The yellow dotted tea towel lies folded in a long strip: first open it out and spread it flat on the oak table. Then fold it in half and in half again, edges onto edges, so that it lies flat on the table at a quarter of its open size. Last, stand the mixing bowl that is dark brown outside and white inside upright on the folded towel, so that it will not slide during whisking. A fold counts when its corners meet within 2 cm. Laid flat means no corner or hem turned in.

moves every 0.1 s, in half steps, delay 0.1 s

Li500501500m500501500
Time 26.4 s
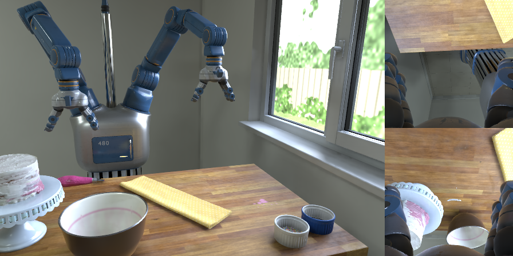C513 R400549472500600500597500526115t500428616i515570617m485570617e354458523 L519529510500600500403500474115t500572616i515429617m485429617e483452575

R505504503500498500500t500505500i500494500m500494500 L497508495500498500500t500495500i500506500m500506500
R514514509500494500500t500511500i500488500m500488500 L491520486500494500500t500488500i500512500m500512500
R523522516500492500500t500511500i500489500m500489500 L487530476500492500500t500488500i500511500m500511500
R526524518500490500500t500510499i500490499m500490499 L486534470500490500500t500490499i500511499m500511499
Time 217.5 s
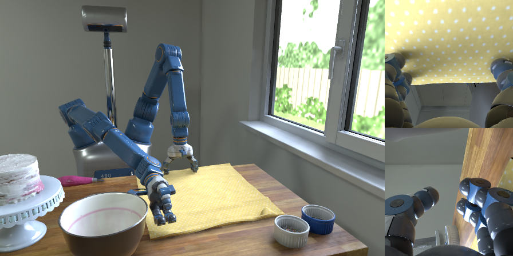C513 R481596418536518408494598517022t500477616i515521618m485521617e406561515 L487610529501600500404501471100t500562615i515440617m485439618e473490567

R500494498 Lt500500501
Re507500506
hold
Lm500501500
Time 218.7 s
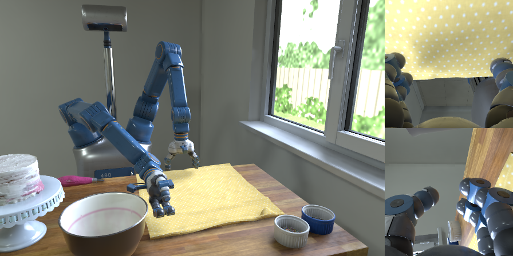C513 R479593424536516408494599515022t500477616i515521618m485521617e404548514 L489604527503600499404502474100t500562616i515440617m485440618e472487571

R484494560513492505500 L543458457487522487500
R484496558515492506500 L546464451485526484500
R484496558515492508500e469446501 L551466448483528484500
R484496558517490508500 L553468447483530484500
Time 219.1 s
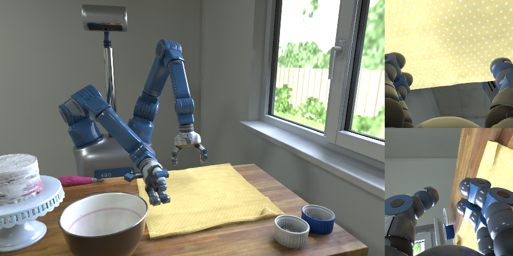C513 R475591438540525412490597523022t500477616i515521618m485521617e398532514 L498595518511599489401510489100t500562616i515440617m485440618e472486575

R485498556517490508500 L552470446484530482500
R489498557515488508500 L552476444484528480500
R494500560515488508500 L553482440485526478500
R499504559513488507500 L553490439487526474500
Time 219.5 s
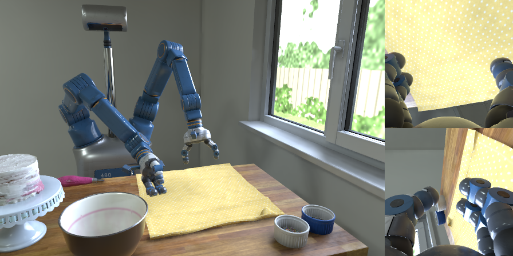C513 R472591450545537419482593532022t500477616i515521618m485521617e391522515 L510588506520594474403523509100t500562616i515440617m485440618e475487574

R503506558512486509500 L554494437490526473500
R501506556512486509500 L556496437492524473500
R501506558512486509500 L556498437490524473500
R502506560510486509500 L554498437490524473500
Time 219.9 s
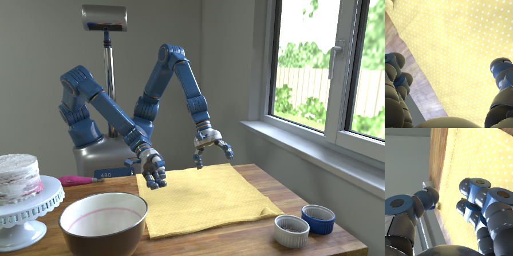C513 R472592463550547427473588538022t500477616i515521618m485521617e389515517 L522587492531587462412542524100t500562616i515439617m485440618e476491567

R505506559511486507500 L554498437490524471500i500500501
R505508559513486507500 L556500435490524471500
R505510557512486509500 L556504435490524471500
R511516558510486511500 L557508433490522471500
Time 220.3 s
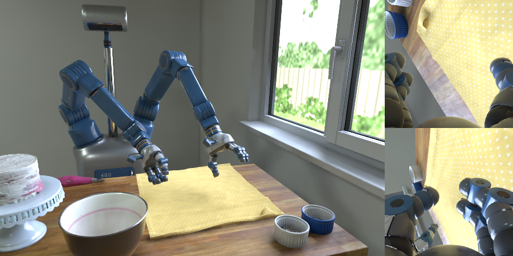C513 R473594475554556437464583542022t500477616i515521618m485521617e388510520 L533587478540577450429560536100t500562616i515439617m485440618e478499558

R517520557510484511500 L557514433491518469500
R518522554510484511500 L556518437491516469500
R519524550510486511500 L549518438490514471500
R518526547508488508500 L546520445492512473500
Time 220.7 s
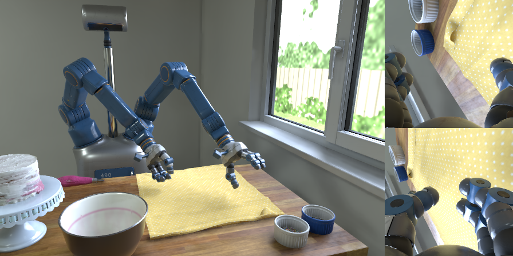C513 R476598488556564448453577543022t500477616i515521618m485521617e391508523 L546589464547564439450576541100t500562616i515439618m485440618e480511546

R515528541507490506500 L540520450493510478500e496574454
R511530531505492505500 L534522459495508485500e505566468
R507528524503494505500 L526522467496504491500
R504522517 L520518476497502493500
